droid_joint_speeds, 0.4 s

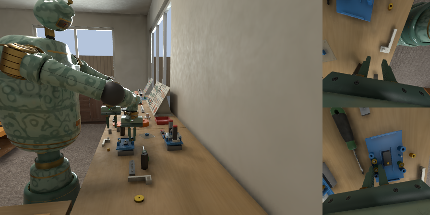R joints 76 2 -99 82 100 -93 18, 408 49 844, -1 -1 -100, -100 -6 1, 13. L joints 59 54 -87 137 89 -106 30, 282 197 874, 0 0 -100, -100 -5 0, 32. Torso joints 354. Base. Camera 455 -958 1216, 11 97 -20, 99 -11 1

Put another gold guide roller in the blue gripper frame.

[0.00, 0.00, 0.00, 0.01, -0.01, 0.01, 0.00, 0.78, 0.00, 0.00, 0.00, 0.00, 0.00, 0.00, 0.00, 0.71, 0.000, 0.000, 0.000, 0.000]
